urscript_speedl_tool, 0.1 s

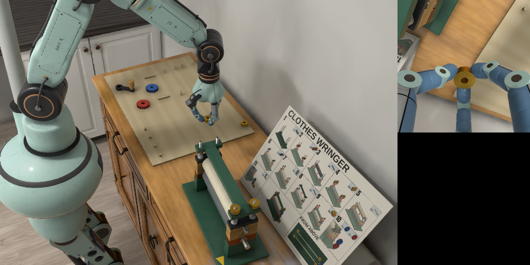R 34 850 1012, 0 100 1, -40 -1 92, 19, tips 0 -17 146, 16 9 146, -15 9 146. Base. Camera 1061, 0 67 74, 100 -1 0

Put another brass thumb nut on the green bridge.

speedl(in_tool([0.166, -0.168, -0.118, 0.00, -0.01, -1.25]), a=5)
rq_move(247)
set_thumb([0.000, 0.000, 0.000])
set_index([0.000, 0.000, 0.000])
set_middle([0.000, 0.000, 0.000])
set_base([0.000, 0.000, 0.00])
